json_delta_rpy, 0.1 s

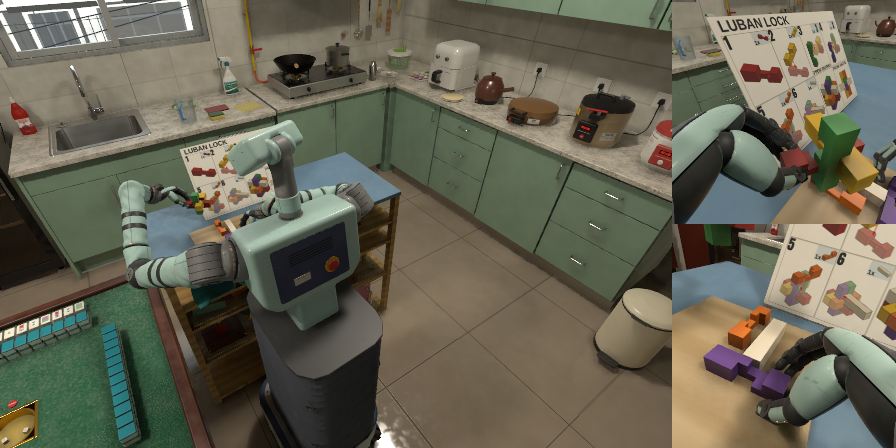R 447 18 25, 2 53 -85, 100 -4 0, 37, tips 13 15 104, 18 64 105, 3 64 105. L 564 170 152, -34 -59 -73, -87 50 0, 16, tips 14 -24 104, 20 -51 105, 4 -52 105. Base. Camera -668 349 927, 65 -44 -62, -57 -82 -1

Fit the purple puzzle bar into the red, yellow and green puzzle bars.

{"right": {"grip": 0.34}, "left": {"grip": 0.01}}
